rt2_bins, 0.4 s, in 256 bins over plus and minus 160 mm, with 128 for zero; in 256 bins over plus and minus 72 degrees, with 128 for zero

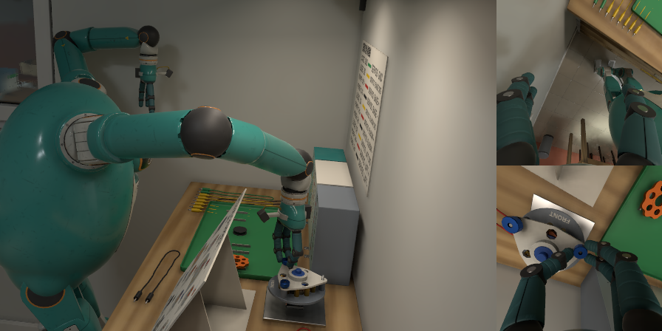R 451 -383 100, 0 0 -100, -1 100 0, 14, tips 0 -16 146, 12 16 147, -12 14 147. L 253 375 299, 0 0 -100, 0 -100 0, 126, tips 0 75 145, 12 -74 147, -12 -74 147. Base. Camera -59 -1386 691, 35 88 -31, 94 -34 7

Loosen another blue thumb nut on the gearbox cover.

0 129 129 128 128 128 201 255 128 132 125 128 124 126 128 125 126 128 128 128 128 128 128 0 128 128 128 128 128 128 128 128 128 128 128 128
